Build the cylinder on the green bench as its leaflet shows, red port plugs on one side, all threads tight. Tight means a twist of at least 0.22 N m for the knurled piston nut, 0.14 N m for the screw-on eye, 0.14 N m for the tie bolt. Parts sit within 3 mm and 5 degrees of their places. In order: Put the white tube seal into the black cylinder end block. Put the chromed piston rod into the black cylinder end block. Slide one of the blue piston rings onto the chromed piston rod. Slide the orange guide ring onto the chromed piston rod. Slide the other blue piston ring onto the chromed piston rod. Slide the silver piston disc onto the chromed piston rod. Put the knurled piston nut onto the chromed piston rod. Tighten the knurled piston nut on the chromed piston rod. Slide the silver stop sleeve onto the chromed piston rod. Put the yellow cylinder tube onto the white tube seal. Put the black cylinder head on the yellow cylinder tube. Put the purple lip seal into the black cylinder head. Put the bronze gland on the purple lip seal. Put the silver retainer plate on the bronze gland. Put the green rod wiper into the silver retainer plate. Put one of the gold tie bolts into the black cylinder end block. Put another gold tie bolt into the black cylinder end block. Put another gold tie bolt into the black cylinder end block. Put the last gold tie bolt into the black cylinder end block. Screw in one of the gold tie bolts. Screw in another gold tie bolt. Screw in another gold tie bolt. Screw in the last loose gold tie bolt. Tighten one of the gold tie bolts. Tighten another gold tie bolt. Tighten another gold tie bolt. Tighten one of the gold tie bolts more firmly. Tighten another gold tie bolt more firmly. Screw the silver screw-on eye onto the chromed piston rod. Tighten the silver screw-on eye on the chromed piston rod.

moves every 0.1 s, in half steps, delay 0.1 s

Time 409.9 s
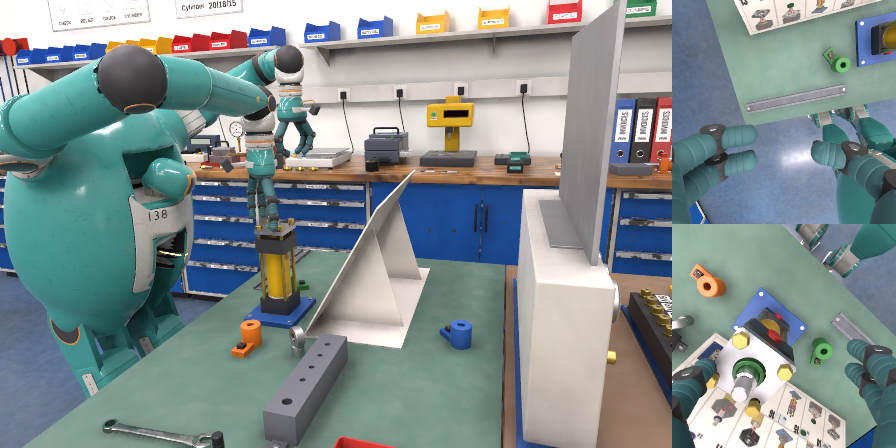C515 R457564493499600499461500592114t500432645i512563647m488563647e425494427 L469540557500600500444500417041t500530629i512472630m488472630e443482627

R514498448t500503501
R548502483t500501500e504504506
R571504535t500499499e531508557
R535502546t500498499e524504548
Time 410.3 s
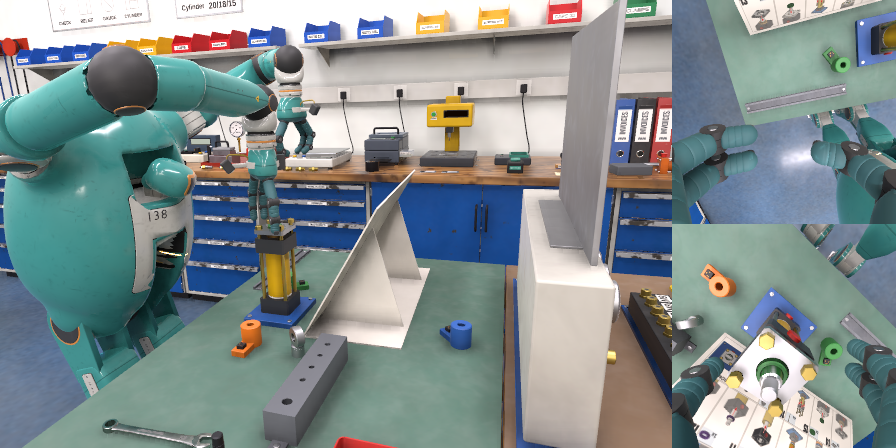C515 R461564488499600500460500592109t500437646i512563647m488563647e424495425 L468540557500600500444500417041t500530629i512472630m488472630e443482627

R485500525
R475496498
R487498481
R489502477
